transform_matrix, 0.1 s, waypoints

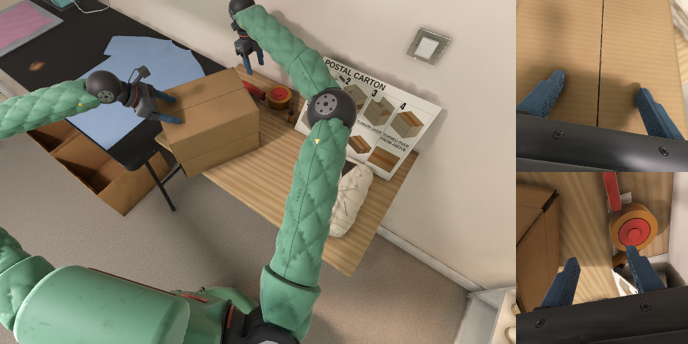R 970 -121 1001, -11 -18 -98, 82 -57 1, 57. L 699 120 1039, 30 -65 -70, -91 -42 0, 89. Camera 119 -226 1703, 48 6 -87, 9 -100 -2
right matrix: 0.564 0.818 -0.112 0.970 0.798 -0.574 -0.184 -0.121 -0.215 0.015 -0.977 1.001; gripper: 0.057
left matrix: 0.290 -0.909 0.298 0.699 -0.637 -0.416 -0.649 0.120 0.714 -0.001 -0.700 1.039; gripper: 0.089

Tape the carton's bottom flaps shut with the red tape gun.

right matrix: 0.508 0.847 -0.159 1.002 0.806 -0.532 -0.261 -0.126 -0.306 0.004 -0.952 0.903; gripper: 0.060
left matrix: 0.301 -0.905 0.300 0.699 -0.638 -0.425 -0.642 0.119 0.708 0.002 -0.706 1.034
